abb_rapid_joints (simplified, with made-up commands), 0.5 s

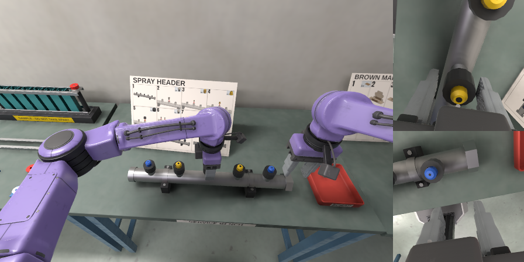R joints 147 58 41 122 -37 -95 78, 416 -246 193, 0 0 -100, 0 -100 0, 40. L joints 84 18 96 96 -57 -116 -147, 455 -9 108, 0 0 -100, 99 12 0, 52. Torso joints 726. Base. Head 5 46. Camera 130 6 623, 69 6 -72, 8 -100 0
T_ROB_R: MoveAbsJ [147.1,57.8,41.1,122.4,-36.8,-94.5,78.2], v10, fine, tool0;
T_ROB_R: g_MoveTo 39.9;
T_ROB_L: MoveAbsJ [84.1,18.5,95.5,96.2,-56.7,-115.6,-147.4], v10, fine, tool0;
T_ROB_L: g_MoveTo 51.7;
Set_torso [725.8];
Set_base [0.0,0.0,0.0];
Set_head [4.6,46.0];

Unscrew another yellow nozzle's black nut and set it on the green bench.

T_ROB_R: MoveAbsJ [147.2,57.8,41.1,122.5,-36.9,-94.5,78.2], v10, fine, tool0;
T_ROB_L: MoveAbsJ [84.1,18.4,95.6,96.2,-56.7,-115.7,-147.8], v10, fine, tool0;
T_ROB_L: g_MoveTo 11.7;
